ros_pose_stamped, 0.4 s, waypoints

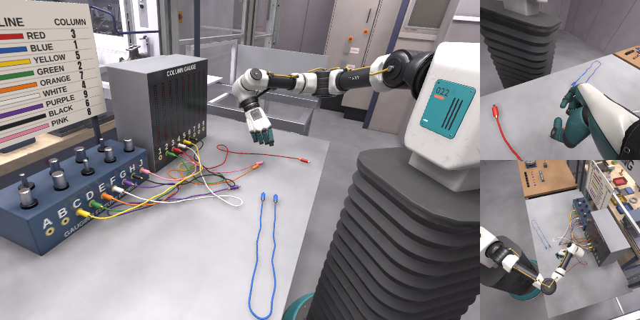R 286 -410 98, -37 3 -93, 7 100 1, 11, tips 17 28 107, 17 65 107, 7 43 74, -10 41 66, -22 39 60. Base. Camera 665 409 515, -28 -83 -48, -96 27 8
pose: {position: {x: 0.2858, y: -0.4103, z: 0.0982}, orientation: {x: -0.034, y: -0.981, z: -0.010, w: 0.191}}
gripper: {position: 0.0109}
thumb: {thumb_x: 0.0175, thumb_y: 0.0284, thumb_z: 0.1066}
index: {index_x: 0.0175, index_y: 0.0652, index_z: 0.1075}
middle: {middle_x: 0.0065, middle_y: 0.0435, middle_z: 0.0740}
ring: {ring_x: -0.0103, ring_y: 0.0406, ring_z: 0.0658}
little: {little_x: -0.0217, little_y: 0.0392, little_z: 0.0596}
base: {forward: 0.0000, left: 0.0000, turn_left: 0.000}

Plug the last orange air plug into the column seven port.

pose: {position: {x: 0.2856, y: -0.4106, z: 0.0982}, orientation: {x: -0.034, y: -0.981, z: -0.010, w: 0.191}}
gripper: {position: 0.0114}
thumb: {thumb_x: 0.0174, thumb_y: 0.0285, thumb_z: 0.1068}
index: {index_x: 0.0178, index_y: 0.0655, index_z: 0.1076}
middle: {middle_x: 0.0065, middle_y: 0.0435, middle_z: 0.0742}
ring: {ring_x: -0.0103, ring_y: 0.0404, ring_z: 0.0652}
little: {little_x: -0.0214, little_y: 0.0393, little_z: 0.0597}
base: {forward: -0.0440, left: -0.0617, turn_left: 0.205}
